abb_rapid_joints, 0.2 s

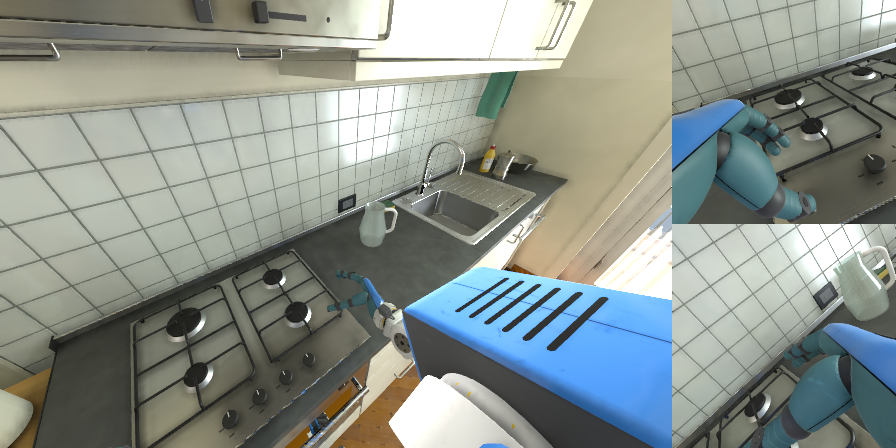R joints -35 21 5 128 38 -13 68, 433 -304 190, 75 63 -20, 64 -77 -1, 96, tips 15 -12 123, 22 106 124, 4 106 125. L joints -27 30 -1 141 42 -59 25, 366 184 154, 8 -50 -86, -100 0 -9, 60, tips 15 -9 125, 21 -84 126, 4 -84 125. Torso joints 804. Base. Head -38 36. Camera 118 -59 710, 64 -50 -59, -62 -79 0
T_ROB_R: MoveAbsJ [-35.4,21.0,5.0,127.6,37.5,-12.8,68.4], vmax, fine, tool0;
T_ROB_R: g_MoveTo 96.0;
T_ROB_R: Set_thumb [14.9,-12.3,122.9];
T_ROB_R: Set_index [21.5,105.9,124.1];
T_ROB_R: Set_middle [4.2,106.4,125.2];
T_ROB_L: MoveAbsJ [-26.8,30.4,-0.8,140.8,42.2,-59.1,25.3], vmax, fine, tool0;
T_ROB_L: g_MoveTo 59.9;
T_ROB_L: Set_thumb [14.8,-9.1,124.7];
T_ROB_L: Set_index [21.3,-83.6,125.7];
T_ROB_L: Set_middle [3.9,-84.3,125.4];
Set_torso [803.6];
Set_base [0.0,0.0,0.0];
Set_head [-38.0,36.0];

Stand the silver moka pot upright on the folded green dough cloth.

T_ROB_R: MoveAbsJ [-35.5,20.6,4.9,128.0,37.2,-13.0,68.3], vmax, fine, tool0;
T_ROB_R: Set_thumb [15.0,-12.4,123.2];
T_ROB_R: Set_index [21.4,106.0,124.5];
T_ROB_R: Set_middle [3.7,106.3,125.7];
T_ROB_L: MoveAbsJ [-27.1,30.6,-0.4,140.8,42.7,-58.8,25.0], vmax, fine, tool0;
T_ROB_L: g_MoveTo 60.4;
T_ROB_L: Set_thumb [14.9,-8.8,124.7];
T_ROB_L: Set_index [21.2,-83.8,125.7];
T_ROB_L: Set_middle [3.9,-84.8,125.5];
Set_base [0.6,-38.2,0.1];
